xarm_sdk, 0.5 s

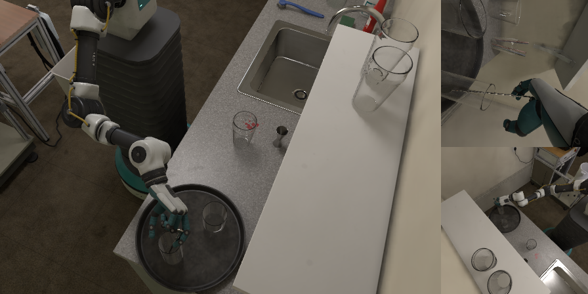R 505 -672 217, 12 -87 -49, 99 11 5, 53, tips 15 13 124, 24 81 125, 7 81 125, -10 40 66, -22 39 59. Camera 706 -867 1079, -18 50 -85, 91 41 5
arm.set_servo_cartesian([504.7, -672.4, 216.6, 174.0, 60.7, 90.9])
arm.set_gripper_position(468)
arm.move_thumb(14.9, 13.1, 124.1)
arm.move_index(23.9, 80.8, 125.0)
arm.move_middle(6.8, 81.0, 125.1)
arm.move_ring(-10.2, 40.2, 65.7)
arm.move_little(-21.7, 38.5, 59.5)

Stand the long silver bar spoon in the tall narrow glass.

arm.set_servo_cartesian([496.3, -605.0, 245.5, 176.2, 48.9, 92.8])
arm.set_gripper_position(816)
arm.move_thumb(14.9, -5.8, 124.3)
arm.move_index(23.9, 98.7, 125.1)
arm.move_middle(5.8, 99.5, 125.2)
arm.move_ring(-10.3, 39.9, 65.7)
arm.move_little(-21.0, 39.4, 58.9)
